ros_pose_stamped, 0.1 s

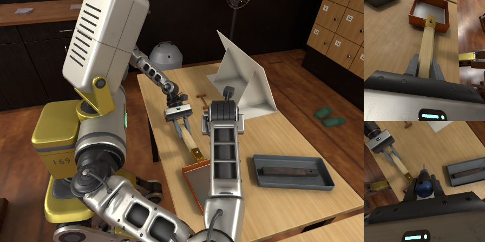R 398 -59 219, 26 52 -82, 95 -27 13, 33. L 321 131 34, 16 -81 -57, -98 -19 0, 29. Base. Camera 177 -550 732, 14 73 -67, 98 -18 1
right_pose: {position: {x: 0.3983, y: -0.0593, z: 0.2186}, orientation: {x: -0.748, y: -0.591, z: -0.274, w: 0.130}}
right_gripper: {position: 0.0331}
left_pose: {position: {x: 0.3206, y: 0.1305, z: 0.0339}, orientation: {x: 0.683, y: -0.565, z: 0.358, w: 0.294}}
left_gripper: {position: 0.0293}
base: {forward: 0.0000, left: 0.0000, turn_left: 0.000}

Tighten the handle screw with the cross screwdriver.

right_pose: {position: {x: 0.3908, y: -0.0425, z: 0.2234}, orientation: {x: -0.735, y: -0.634, z: -0.219, w: 0.103}}
right_gripper: {position: 0.0231}
left_pose: {position: {x: 0.3204, y: 0.1305, z: 0.0338}, orientation: {x: 0.683, y: -0.564, z: 0.358, w: 0.295}}
left_gripper: {position: 0.0003}
base: {forward: -0.0001, left: 0.0000, turn_left: 0.000}
